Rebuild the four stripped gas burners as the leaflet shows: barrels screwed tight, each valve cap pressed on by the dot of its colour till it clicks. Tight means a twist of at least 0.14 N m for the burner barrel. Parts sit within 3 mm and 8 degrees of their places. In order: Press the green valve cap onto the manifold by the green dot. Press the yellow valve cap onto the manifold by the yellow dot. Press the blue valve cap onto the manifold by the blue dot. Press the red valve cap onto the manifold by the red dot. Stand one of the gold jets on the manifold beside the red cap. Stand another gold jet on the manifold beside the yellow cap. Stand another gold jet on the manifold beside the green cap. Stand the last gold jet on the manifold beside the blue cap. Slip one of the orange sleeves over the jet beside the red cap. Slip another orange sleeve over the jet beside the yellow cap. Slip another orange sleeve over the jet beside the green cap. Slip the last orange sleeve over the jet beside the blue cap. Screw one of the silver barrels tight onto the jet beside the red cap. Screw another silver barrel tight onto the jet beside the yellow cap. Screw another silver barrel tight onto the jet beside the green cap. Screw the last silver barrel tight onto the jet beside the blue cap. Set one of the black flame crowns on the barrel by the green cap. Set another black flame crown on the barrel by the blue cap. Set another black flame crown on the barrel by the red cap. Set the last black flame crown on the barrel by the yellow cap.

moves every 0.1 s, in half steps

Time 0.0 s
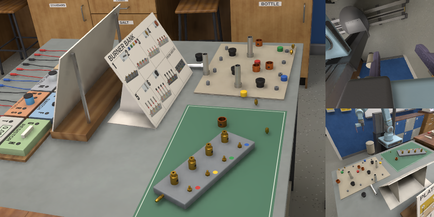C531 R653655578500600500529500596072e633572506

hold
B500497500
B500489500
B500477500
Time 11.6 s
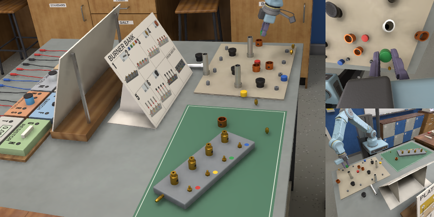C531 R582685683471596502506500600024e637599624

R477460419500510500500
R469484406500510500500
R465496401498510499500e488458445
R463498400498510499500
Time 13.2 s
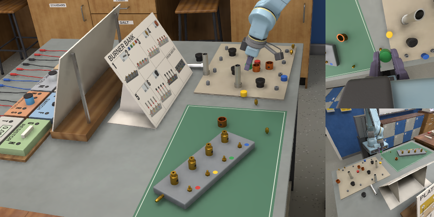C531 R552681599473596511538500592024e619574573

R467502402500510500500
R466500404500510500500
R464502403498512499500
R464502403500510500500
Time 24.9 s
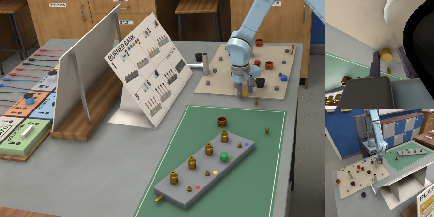C531 R549712610500600500589500547039e590594589

R500500500500500500476
hold
hold
hold
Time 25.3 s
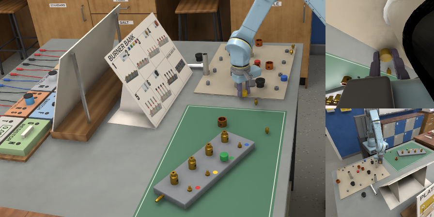C531 R549712610500600500589500547025e589594589

hold
hold
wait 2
R501486498
R501468498
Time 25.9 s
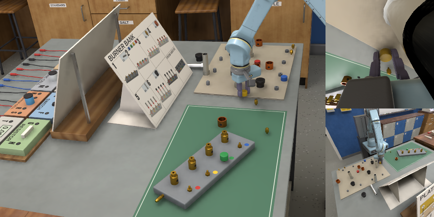C531 R549711610500600500589500547024e590593589

R500452497e529476491
R497444498
R495432494
R493428483
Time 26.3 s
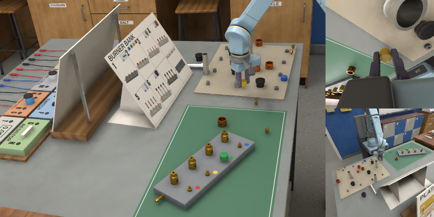C531 R548699609500600500588500547024e597587585

R484442457500496500500
R476462431500492500500
R469482413500492500500
R465494408498492499500
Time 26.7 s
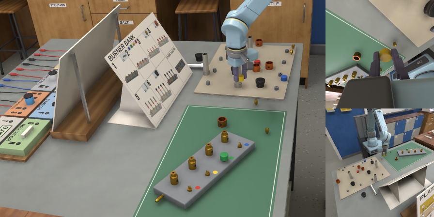C531 R543689596500600500586500550024e599582576

R465500408498492499500
R468500408500492500500
R466498407500492500500
R466498409500492500500
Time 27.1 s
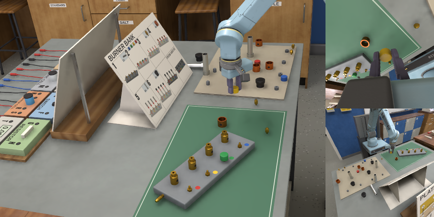C531 R537689578500600500584500555024e595583567

R466500409500490500500
R466502409500490500500
R465502408500492500500
R465500408499492502500
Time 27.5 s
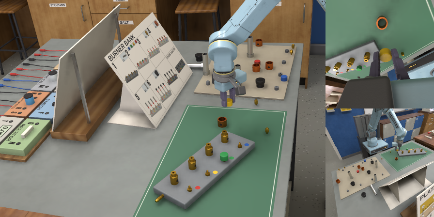C531 R528689556500600500579499561024e590585559

R466500409499492502500
R466500409500492500500e473518469
R465500408500492500500
R465500408500492500500
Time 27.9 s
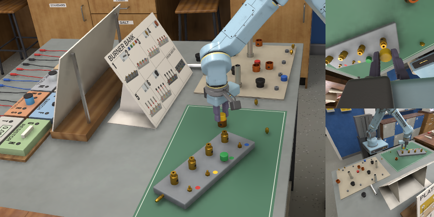C531 R522689538500600500576500565024e584589551

R466500409500492500500
R465500408499492502500
R466500407499492502500
R469502409500492500500
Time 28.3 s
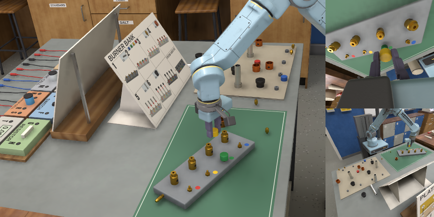C531 R513689515500600500571500570024e578595541

R470506412500492500500
R473514421500492500500
R481528444
R487544463499498502500
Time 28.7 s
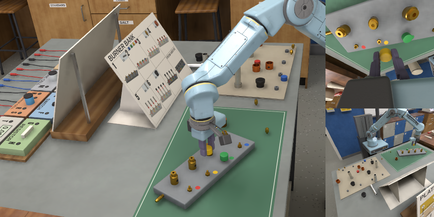C531 R508692499500600501568499574024e572603531

R492546484
R496540495
R500532500
R500524500
